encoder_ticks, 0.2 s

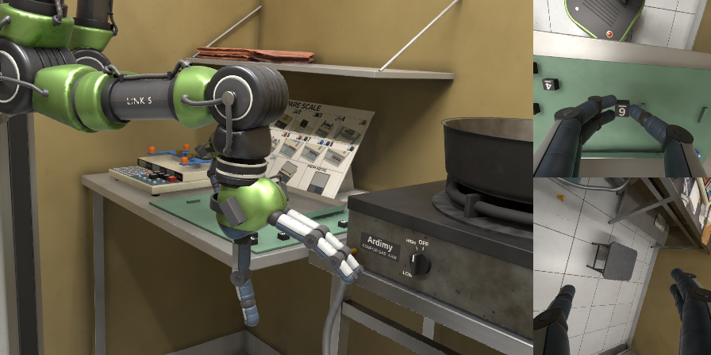R joints 35 -21 117 0 -100 0, 334 -397 150, 48 -34 -81, 66 -47 59, 126, tips 0 -75 146, 12 74 147, -12 74 147. L joints 9 -14 100 -40 -100 -72, 313 341 80, -2 3 -100, -50 87 3, 16, tips 0 17 145, 12 -16 146, -12 -16 146. Torso joints 843. Base. Camera 185 -1007 423, 17 96 -21, 99 -16 5
2450,1807,3376,2051,909,2046,126,0,-75,146,12,74,147,-12,74,147,2154,1883,3188,1595,905,1233,16,0,17,145,12,-16,146,-12,-16,146,843,0,0,2048

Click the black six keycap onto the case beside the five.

2449,1808,3375,2050,909,2048,126,0,-75,146,12,74,147,-12,74,147,2359,1863,3214,1548,1032,1077,1,0,10,142,12,-10,144,-12,-10,144,843,0,0,2048
